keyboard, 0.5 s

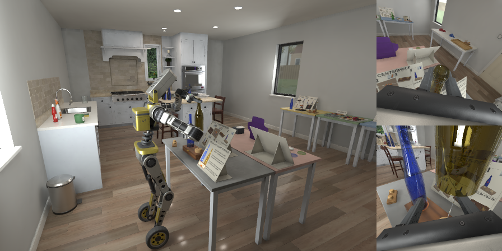R 66 548 1696, 37 27 89, 92 -25 -30, 78. L 106 247 1691, 91 34 -25, -26 0 -96, 28. Base. Camera 777, 0 26 96, 100 0 0

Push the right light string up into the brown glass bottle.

R> d1 f6 L> f7 x27
